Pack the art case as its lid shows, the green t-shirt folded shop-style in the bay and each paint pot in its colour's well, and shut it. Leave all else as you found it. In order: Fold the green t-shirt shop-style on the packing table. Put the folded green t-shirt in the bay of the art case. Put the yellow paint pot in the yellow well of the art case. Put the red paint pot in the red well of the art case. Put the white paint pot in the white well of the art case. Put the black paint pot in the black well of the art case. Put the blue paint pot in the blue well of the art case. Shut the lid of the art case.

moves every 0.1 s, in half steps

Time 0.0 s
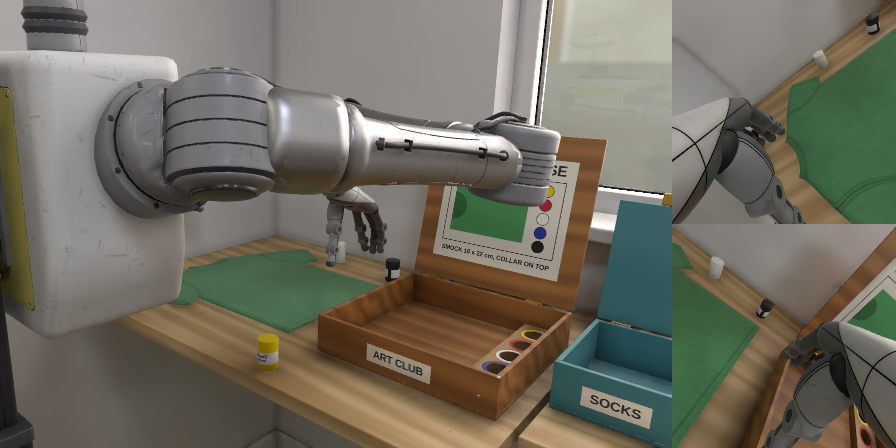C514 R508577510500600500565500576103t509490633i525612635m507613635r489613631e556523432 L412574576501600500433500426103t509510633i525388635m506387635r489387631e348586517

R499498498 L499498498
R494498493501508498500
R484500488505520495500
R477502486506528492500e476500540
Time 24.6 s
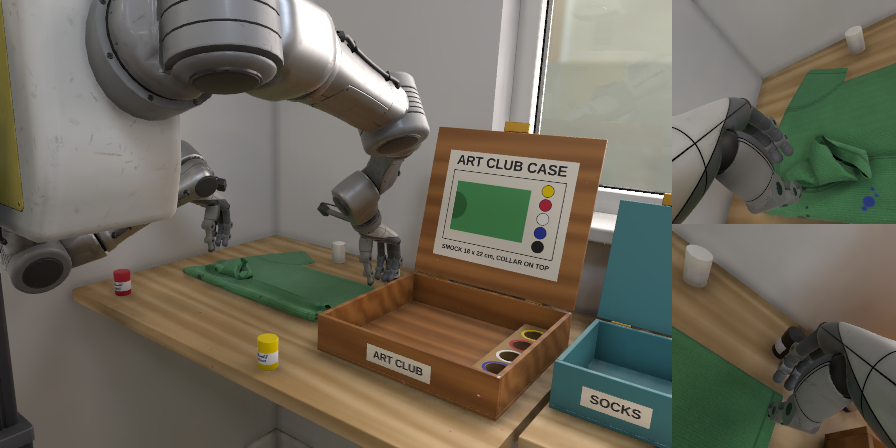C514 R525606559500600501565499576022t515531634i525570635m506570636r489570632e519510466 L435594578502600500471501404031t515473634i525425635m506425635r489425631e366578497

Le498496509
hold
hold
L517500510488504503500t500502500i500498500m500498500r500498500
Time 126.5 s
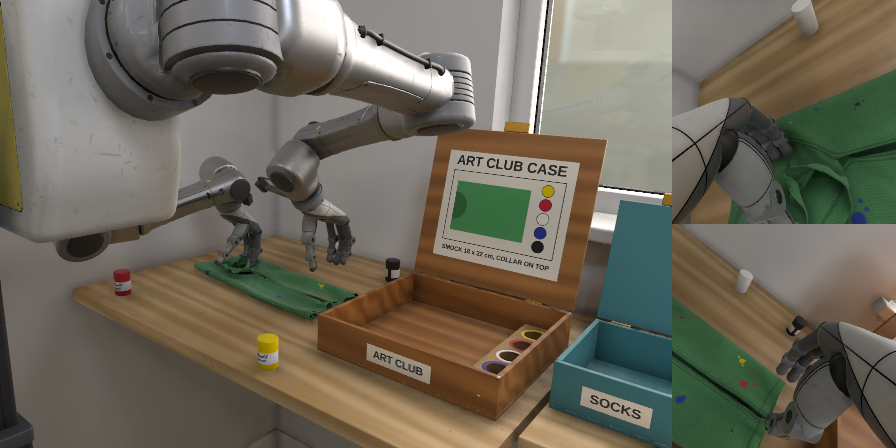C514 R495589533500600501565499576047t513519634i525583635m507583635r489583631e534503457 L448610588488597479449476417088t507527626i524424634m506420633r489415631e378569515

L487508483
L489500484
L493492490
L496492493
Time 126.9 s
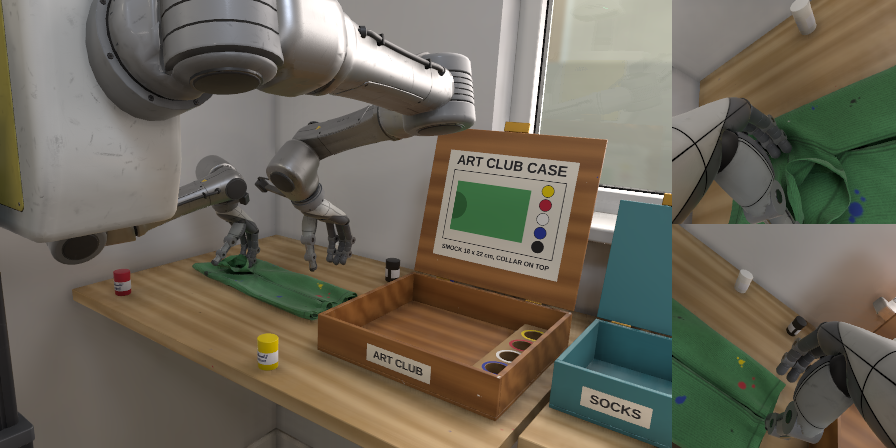C514 R495589534500600501565499576047t513519634i525583635m507583635r489583631e534503457 L446609586488597479449476417095t507529625i524418635m506416635r489414631e376570514

L499496496
hold
hold
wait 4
L499496498t500496503i500495500m500497500r500497500
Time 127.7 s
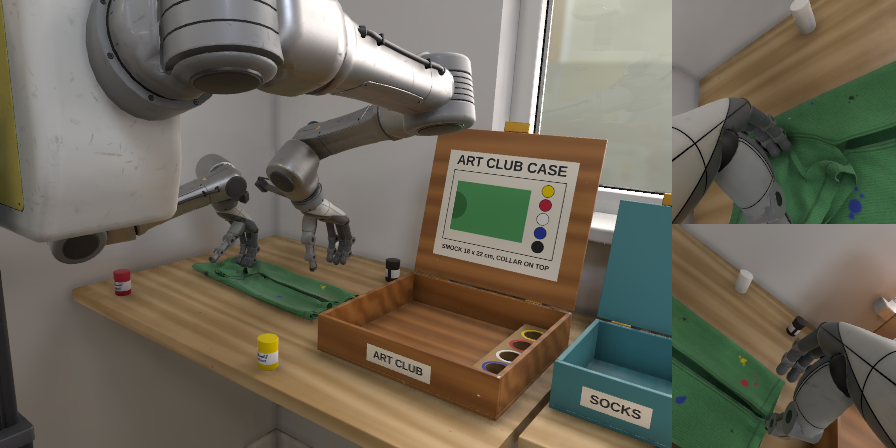C514 R495589534500600501565499576047t513519634i525583635m507583635r489583631e534503457 L446609586488597478449475418100t506532623i524416635m506415635r489414631e376570515

L499482498t503475511
L500468500t504473510
L498462501t503476506
L496460501502500499500t502484502
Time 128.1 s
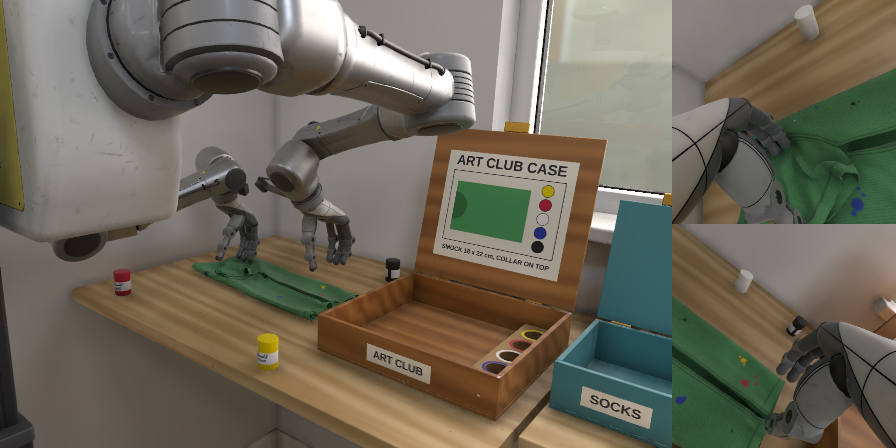C514 R495589534500600501565499576047t513519634i525583635m507583635r489583631e534503457 L446604586488597478449475418077t510505634i524411635m506412635r489411631e376569516

L498460501507500496500t502488500
L498460501510500493500t502489500
L497460503512500492500t500497500i500501500
L498460507512500492500t500491500i500506500m500503500
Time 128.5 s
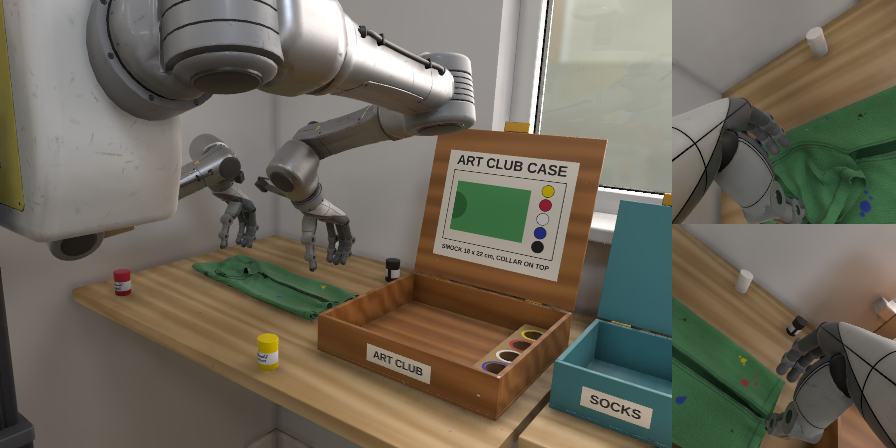C514 R495589534500600501565499576047t513519634i525583635m507583635r489583631e534503457 L445595587492599485448483416063t512491634i524411635m506412635r489411631e374569516

L498462509512500492500t500498500i501500500m500499500
L498464509511500495500t500499500i500499500m500499500
L497478505507500496500t500499500i500497500
L500490500
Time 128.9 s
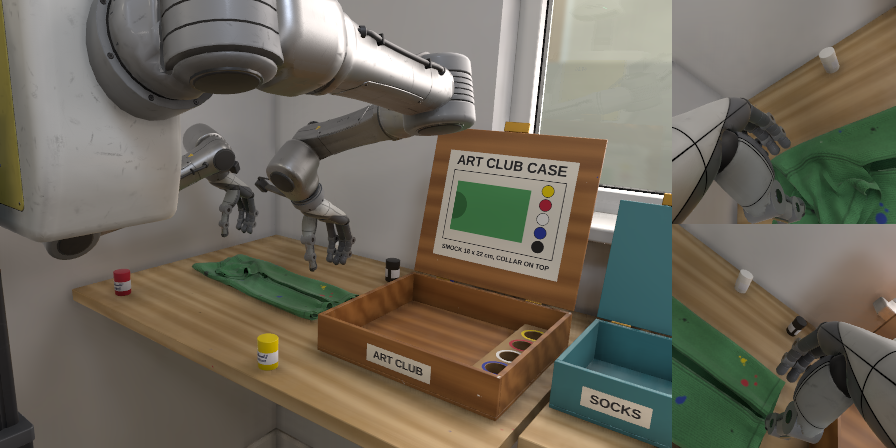C514 R495589534500600501565499576047t513519634i525583635m507583635r489583631e535503457 L445589590497600493448492415061t512489634i525412635m506411635r489411631e372568516

Li500499500
L501498498
hold
hold
R485506513500502500500t499497500i500503500m500503500r500503500 L488508501502506499500t499503500i500496500m500496500r500496500
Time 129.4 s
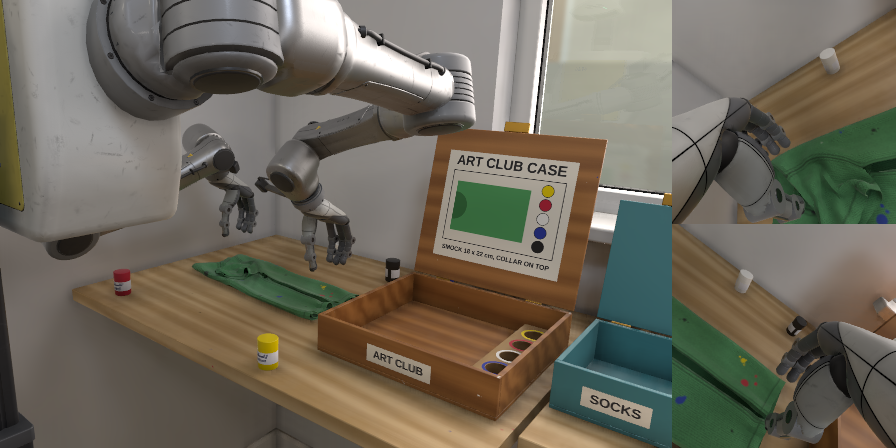C514 R495589534500600501565499576047t513519634i525583635m507583635r489583631e535503457 L445589590497600493448492415059t512487634i525411635m506411635r489411631e372568516

R469516529502504499500t499493500i500506500m500507500r500507500 L477520506505512496500t499506500i500494500m500494500r500494500
R464522533t499491500i500508500m500509500r500509500 L472526512505514496500
R467522530501502498500 L476530511505514496500r500497500
R475524523501504498500 L481528507507514496500t500501500
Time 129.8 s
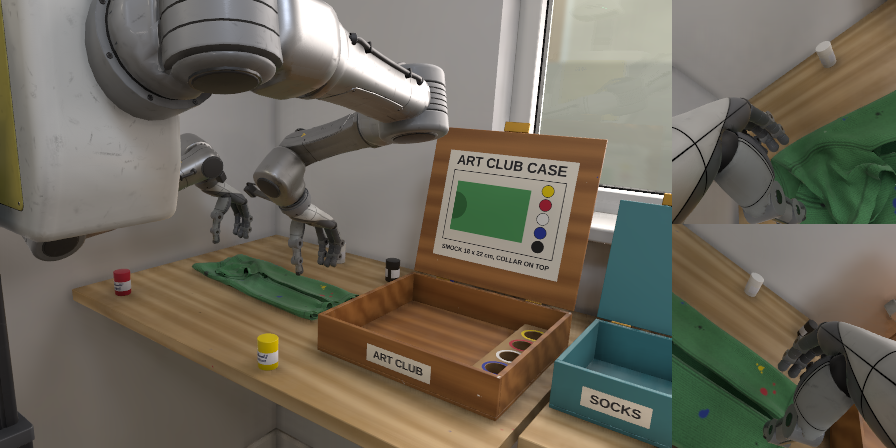C514 R488594541501600501567499575063t512511634i525590635m507591635r489592631e525507463 L440594592498600496439496421071t511493634i525406635m506406635r489405631e365569514

R480528516 L484528502507514496500
R482530511502502499500 L488528501505514495500
R486530510502504499500 L491532498505514495500
R489532505 L496532499503510497500
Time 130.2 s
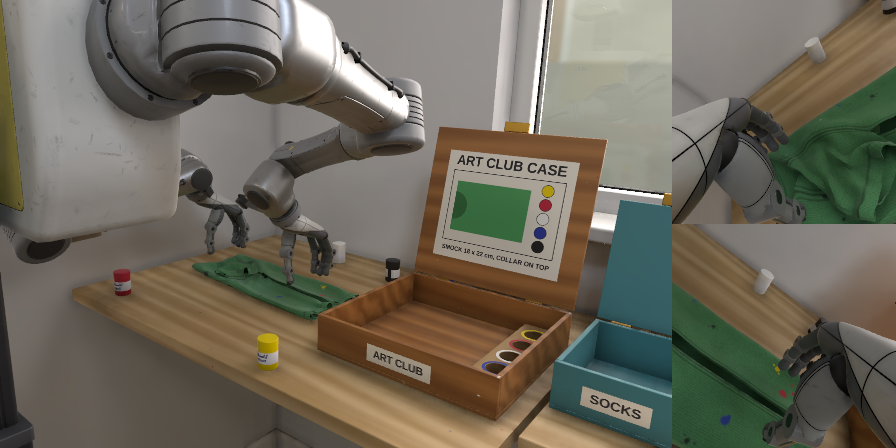C514 R485600544501600501569498573065t512510634i525591635m507592635r489592631e518512466 L438601593501600500431501428071t511493634i525406635m506406635r489405632e360569512

R496534501 L498534499502504499500
R501536498502500499500 L501536498502502499500
R501536498e484534496 L501534498
R499530498 L501526498
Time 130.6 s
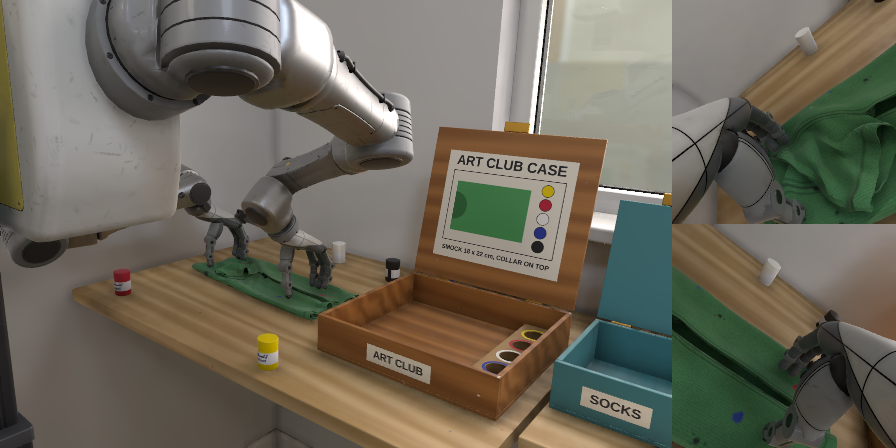C514 R484609545501600502569498572065t512510634i525591635m507592635r489592631e515518466 L438609593502600501429502429071t511493634i525406635m506406635r489405632e360571510

R499520498 L501516498
R499508496
R499506496t500501500
hold
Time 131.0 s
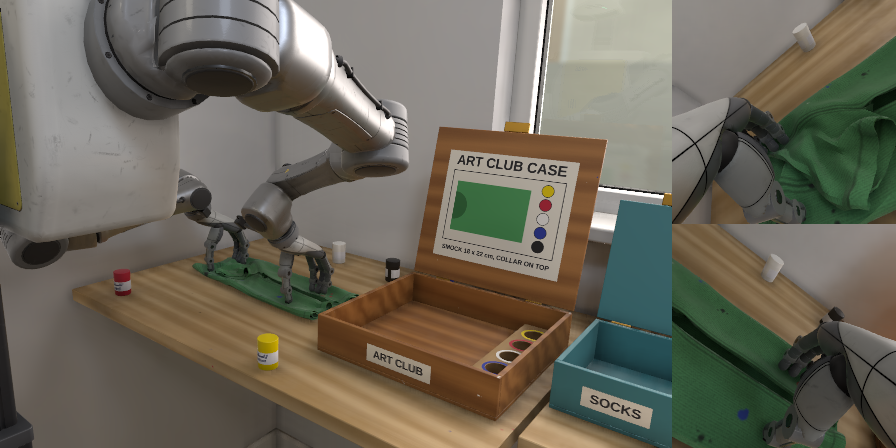C514 R484611545501600502569498572065t512510634i525591635m507592635r489592631e514520466 L438611593502600501429502429071t511493634i525405635m506406635r489405632e360571509

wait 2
Rt500497500i500504500m500503500r500503500 L499502498t499503499i500496500m501495500r500496500
Rt499493500i500509500m500508500r500507500 Lt499508499i500491500m501491500r500493500
Rt498488500i500513500m499513501r500510500 Lt498513499i500486499m501486500r500490500
Rt497483499i500516499m499517500r500511500 Lt497517499i500485499m500483500r500489500
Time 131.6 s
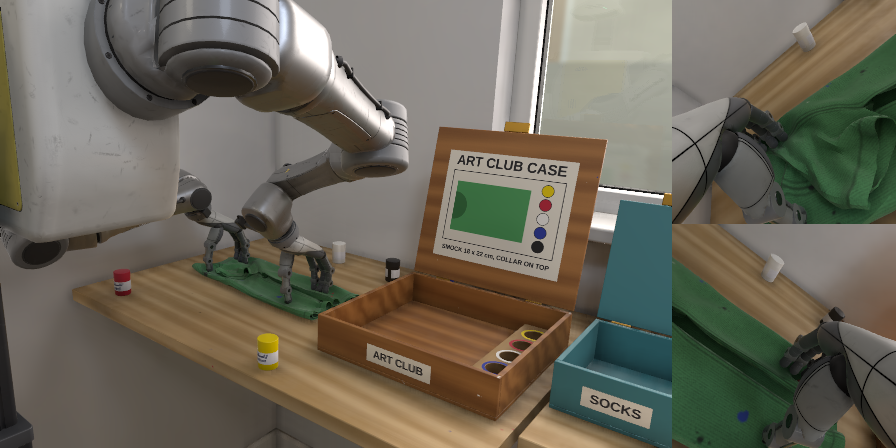C514 R484611545501600502569498572076t511507634i525600635m507598635r489599632e514520466 L438611593502600501429502429085t511498633i525397635m507398635r489398632e360571509

Rt497479497i500516498m499518499r500511500 L499502496t497518497i500484497m500482499r500490500
Rt497478495i500516496m500519498r500509500 Lt498515495i500492498m500485498r500492500
R501504496t498484495i500509497m500516498r500507500 Li500501500
Rt499492497i500500501 Lt500504498i500504502
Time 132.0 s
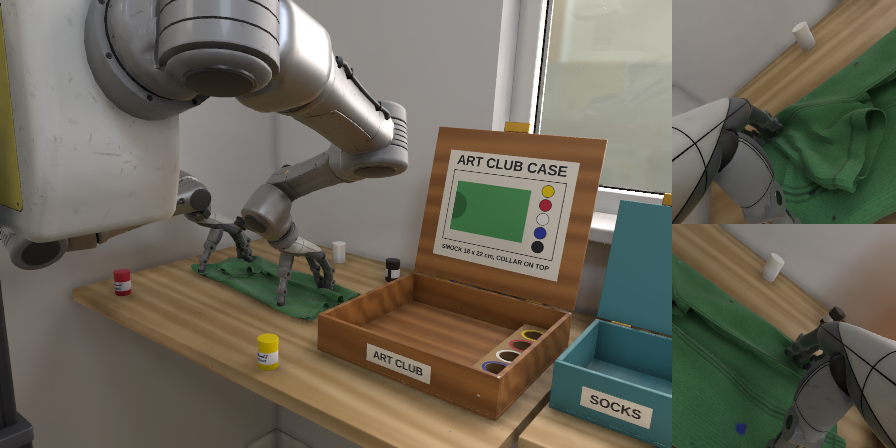C514 R484611545501600502569497572103t508483630i525619632m506619634r489611632e514520466 L438612593502600501429502429103t508517630i525384633m507379634r489387632e360571509

Rt500499499i500494503m501504500 Lt500498501m499500501
Rt501504501m501500501 Lt501494503i500503501m499502501
Rt501507502i500495502m501497501 Lt501493503m499504501
Rt501508503m500496501 Lt501494503i500502501m499505501
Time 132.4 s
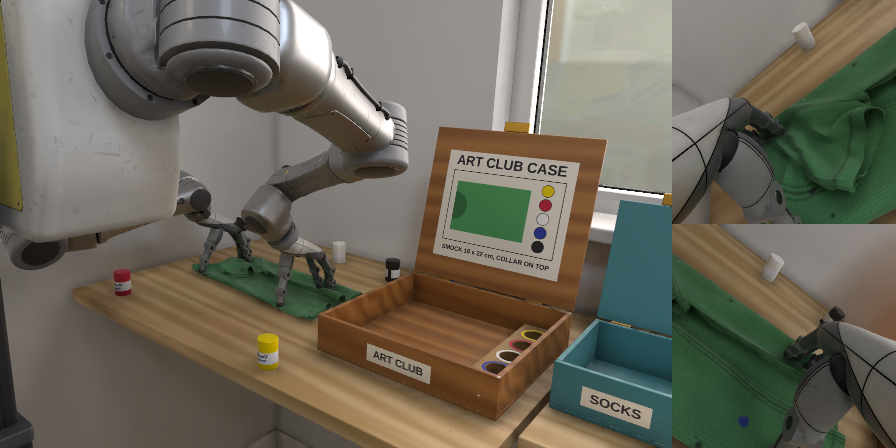C514 R484611545502600503569497572103t508485630i525614634m507622634r489613632e514520466 L438612593502600501429502429103t508514631i525387635m507380634r489386632e360571509

Rt501509503i500497501m500494501 Lt501495502m499506501
Rt501510503i500497501m500494501 Lm500506501
Rt501510503m500493501 Lt501496501i500501500m500506501
Rt501507502m500494501 Lm500505501
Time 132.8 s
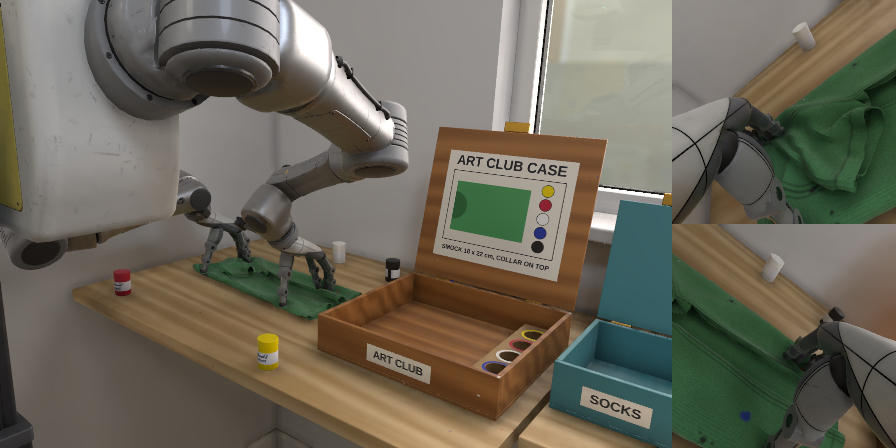C514 R484611545502600502569497572103t509492633i525612635m507617635r489613632e514520466 L438612593502600501429502429103t509510633i525389635m506385635r489386632e360571509

Rt501504501m500494501
Rt500502500 Lt500497501m500504500
Rt500501500m500495501 Li500499500
Rt500501500 Lm501503500
Rt500501500i500501500 Lt500497501
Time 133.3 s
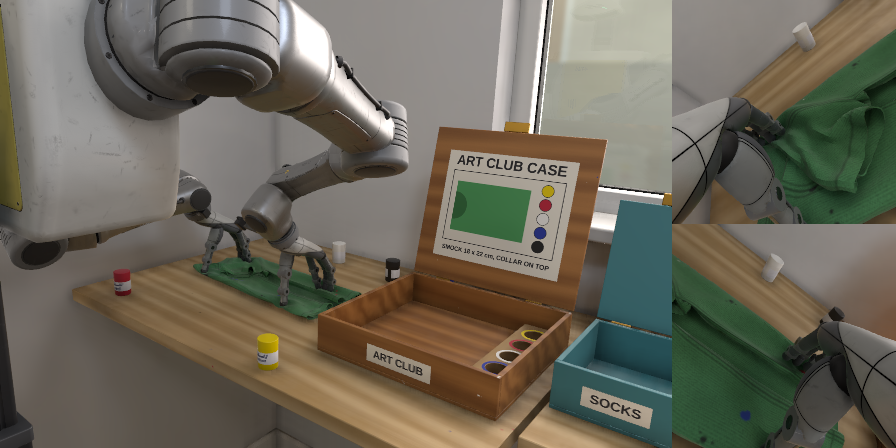C514 R484611545502600502569497572103t509493633i525611635m507613635r489613632e514520466 L438612593502600501429502429103t509509633i525388635m506388635r489386632e360571509

hold
Rm500496500
hold
Ri500502499
Lt500498500m500501501
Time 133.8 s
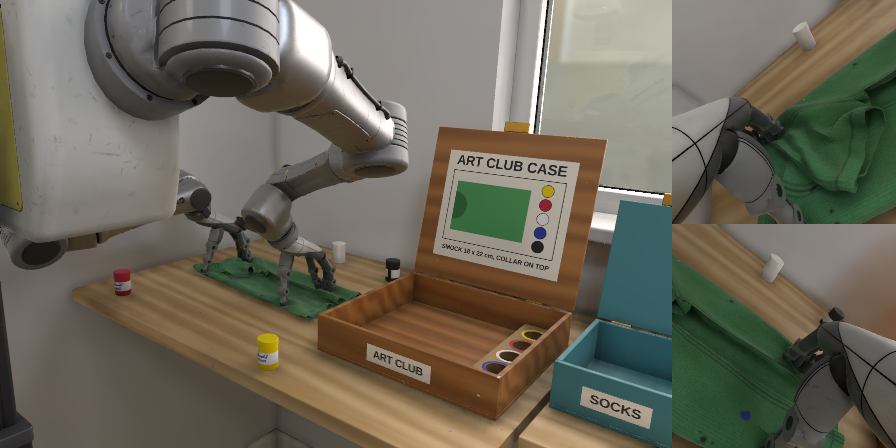C514 R484611545502600502569497572101t509493633i525610636m507612635r489613632e514520466 L438612593502600501429502429103t509509634i525388635m507388635r489386632e360571509

Lt500499500
Ri500504499m500498501
Lm500501500
Ri501505498
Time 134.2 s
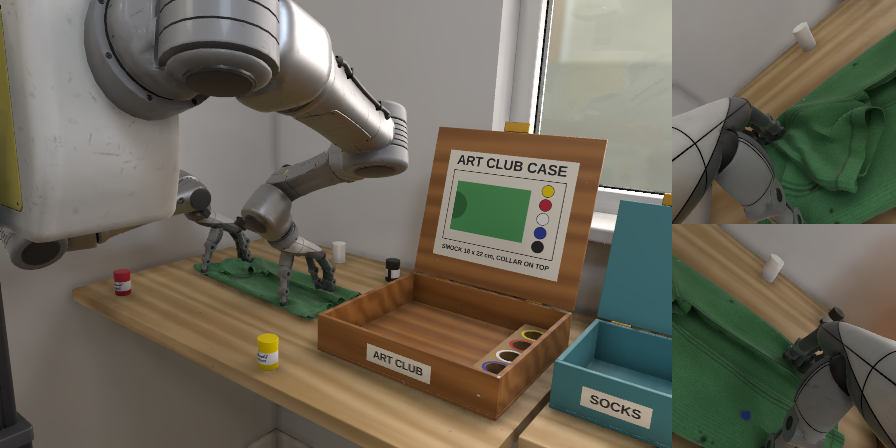C514 R484611545502600502569497572102t509493633i525612635m507612635r489613632e514520466 L438612593502600502429502429103t509509633i525388635m506388636r489386632e360571509

Rm500498501
hold
Rm500499501 Lt500498500m501500500
Ri500505498 Lm501500500
Rm500499500 Lm500500501
Lt500498500m499500500
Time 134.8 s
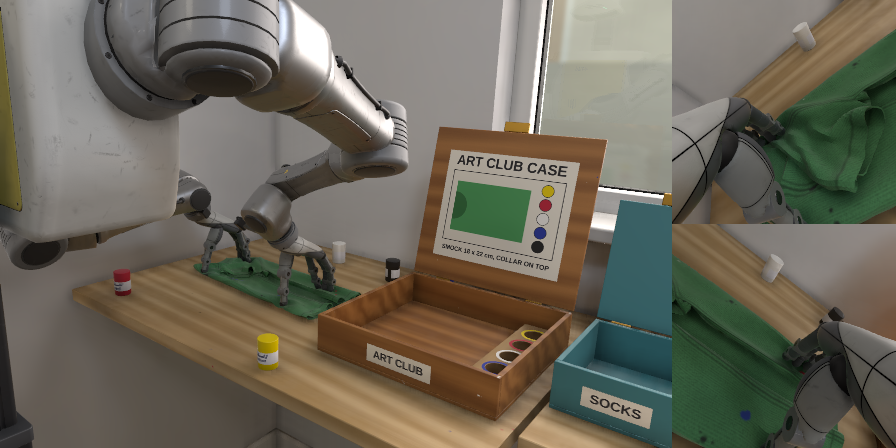C514 R484611545502600503569497572102t509493633i525611635m507612635r489613632e514520466 L438612593502600502429502429103t509508633i525388635m506388635r489386632e360571509

Ri500505498 Lt500497500
Rm500499500
Ri500505498m500500501
Ri501505498
Ri501505498 Lm501500500
hold
Ri500504499m500500499
Ri500501500
hold
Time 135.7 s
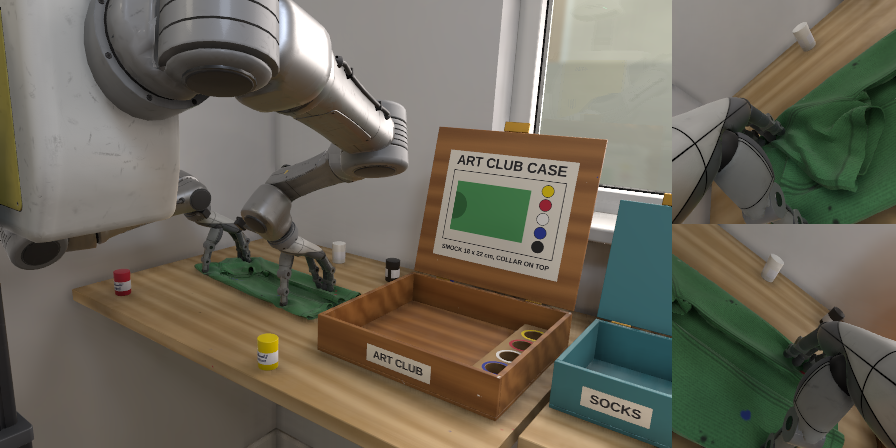C514 R484611545502600502569497572103t509493633i525614634m506612635r489613632e514520466 L438612593502600501429502429102t509506633i525388635m507387635r489386632e360571509

Ri500498501
hold
Rm500500501 Lm500500501
Ri500499500 L501500498
R501492496501500498500 L501490498501500498500
R501478496503500497500 L501478496503500497500
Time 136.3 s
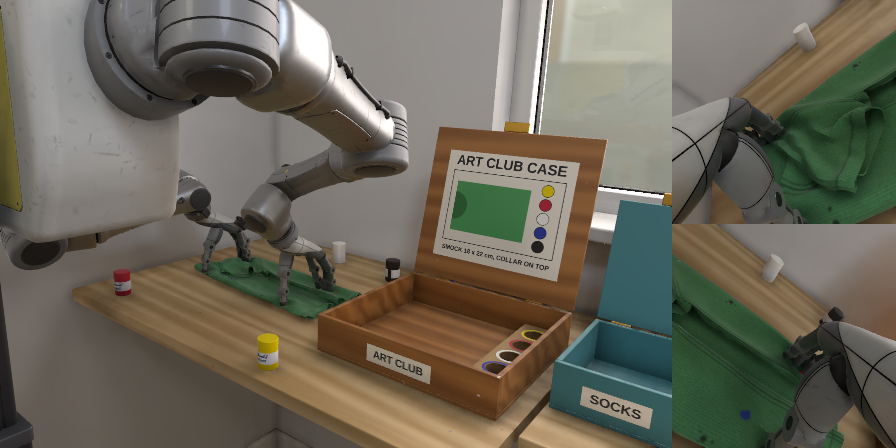C514 R484611545502600503569496572102t509493633i525612635m507613635r489613632e514519466 L438611593503600502429503429102t509506633i525388635m507387636r489386632e360571508

R501470496 L501470496503500497500t500501501
R501466496t500497500 L499468496t499504500m500500499
R501476498t499496500 L499476496
hold
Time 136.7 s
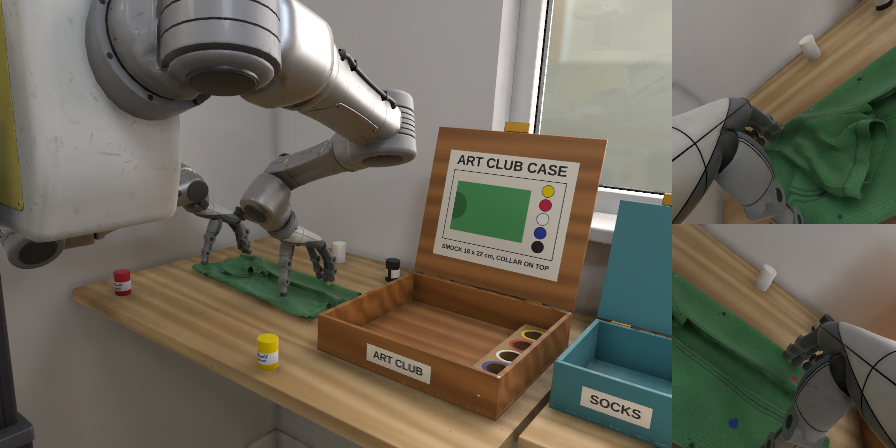C514 R484605545503600504569495572103t509491633i525612635m507612636r489613632e516516466 L438605593504600503430505429103t509509633i525388635m507388635r489386632e359571509

Lt500501500
hold
Rt500502501i500497501m500499500r500499500 L501498498t501496501i500501500m500502500r500501500
R496498501t501505501i500493501m500496500r500496500 L501496498t501493501i500504501m500505501r500505500
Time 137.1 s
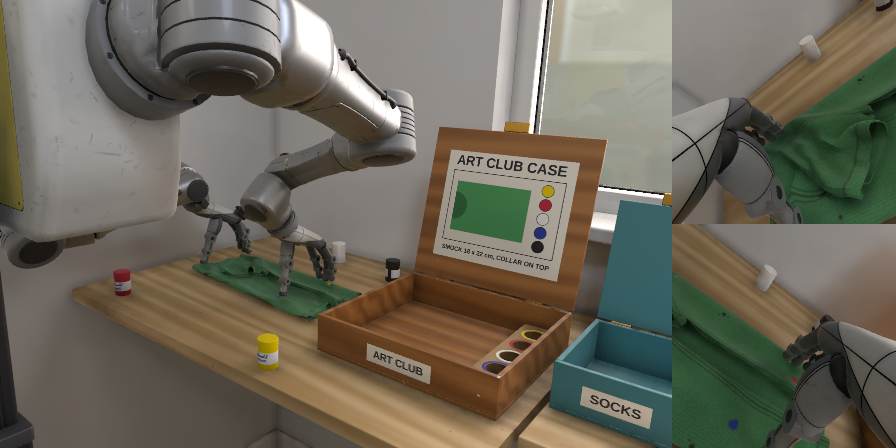C514 R484605545503600504569495572103t509490633i525612635m507612636r489613632e516516466 L438605593504600503429505429103t509509633i525388635m507388635r489386632e359571509

R493498506t501508501i500490501m500492500r500492500 L502496499t502490500i500507500m500508500r500508500
R493498510t502510500i500489500m500490500r500490500 L502496499t502490500i500509500m500510500r500510500
R493498510t502510500i500491500m500489500r500489500 L503496497t502490500i500510500m500511500r500511500
R494498510t501508500i500497500m500496500r500496500 L503494497t501496500i500509500m500505500r500510500
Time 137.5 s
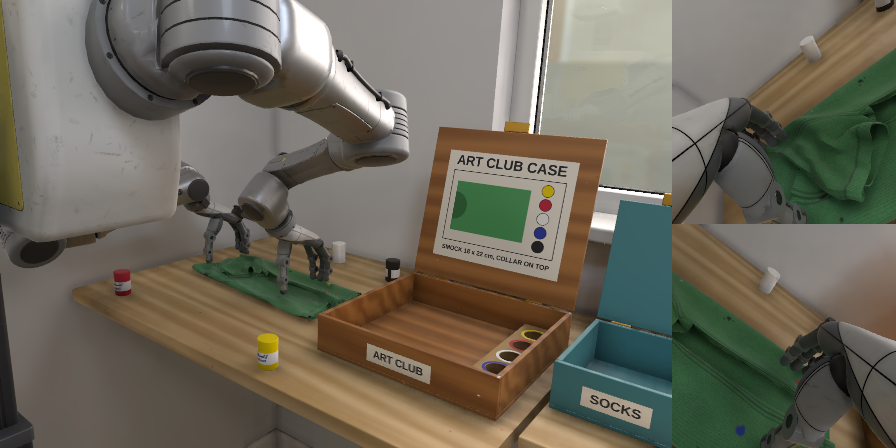C514 R483605547503600503569496572082t511502634i525598636m506601636r489602632e514516467 L438605593504600503430505429081t511497634i525399635m507399635r489398632e359570509

R494498510t500503500i500497500m500495500r500496500 Lt501496500i500505500m500505500r500504500
R495502505t500502500i500499500m500499500r500496500 L501502498t500501500i500499500m499500500r500503500
R498508501t500511500i500494500m500496500r500496500 L501510498t500492500i500502500m500503500
R499512496t500501500i500499500m500499500r500499500 L501514498t500499500i501500500m500501500r500500499
